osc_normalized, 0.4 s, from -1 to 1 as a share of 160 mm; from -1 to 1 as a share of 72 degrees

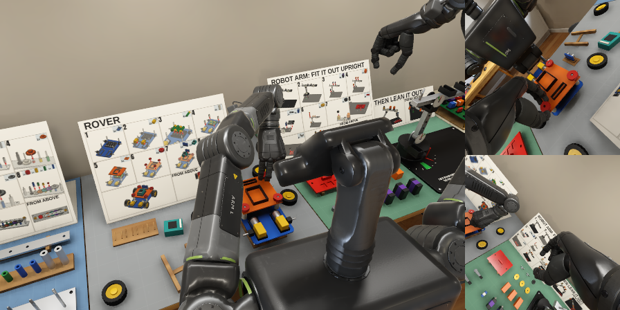R 460 -351 409, 0 0 -100, 91 42 0, 17, tips 15 24 124, 15 69 126, 6 44 74, -10 40 66, -21 40 59. L 483 -50 104, -1 0 -100, 97 -25 -1, 18, tips 14 -30 124, 24 -62 126, 7 -63 125, -10 -43 56, -22 -42 51. Base. Camera -156 249 758, 73 -23 -64, -30 -95 0

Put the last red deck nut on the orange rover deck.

[0.000, 0.000, 0.000, 0.000, 0.000, 0.000, 0.63, 0.000, 0.000, 0.000, 0.000, 0.000, 0.000, 0.000, 0.000, 0.000, 0.000, 0.000, 0.000, 0.000, 0.000, 0.000, 0.000, 0.000, 0.000, 0.000, 0.000, 0.000, 0.36, 0.003, 0.087, 0.010, 0.007, -0.087, 0.011, 0.000, -0.072, 0.010, 0.001, 0.004, 0.010, 0.000, 0.000, 0.000, 0.000, 0.000, 0.000]
